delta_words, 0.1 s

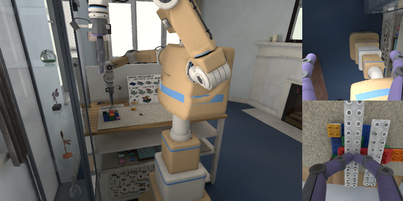R -325 519 1312, 0 100 0, 32 0 -95, 0, tips 0 -7 145, 0 6 145. L -171 95 598, -4 100 -1, -24 0 97, 126, tips 0 75 146, 0 -74 147. Base. Camera 641, 0 35 94, 100 1 0

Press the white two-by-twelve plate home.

R right 0 tipaway 0 open 4t500497502i500504502 L right 0 B500500500
